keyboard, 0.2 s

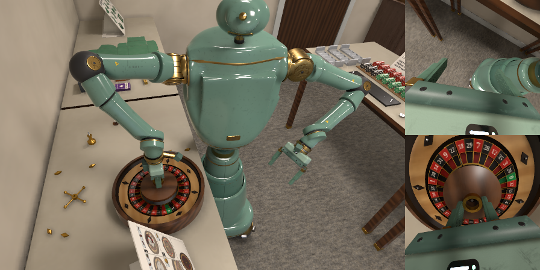R -150 810 605, 0 100 0, 24 0 -97, 41. L 358 860 694, -54 77 -34, -53 0 85, 110. Base. Camera 1754, 2 68 73, 100 -3 0

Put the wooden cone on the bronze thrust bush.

R> f8 x40
